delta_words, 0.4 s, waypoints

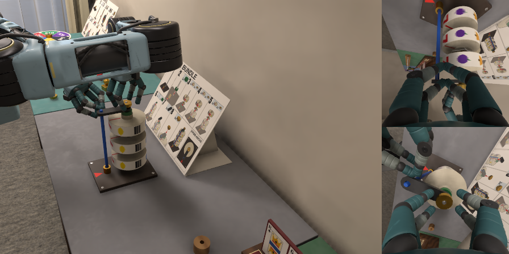R -172 506 933, 0 100 0, 62 0 79, 40, tips 19 -28 131, 19 28 131, -19 28 131, -19 -28 131. L -261 539 930, 69 58 -44, 54 0 84, 0, tips 19 2 130, 19 -7 131, -19 -5 131, -19 5 131. Base. Camera 768, 3 53 85, 100 -5 0

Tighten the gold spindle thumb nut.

R up 3 near 1 ccw 1t500500500i500500500m500501500r500500500 L left 1 up 1 away 1 open 1t500476483i500537471m500538469r500462469 B500500500
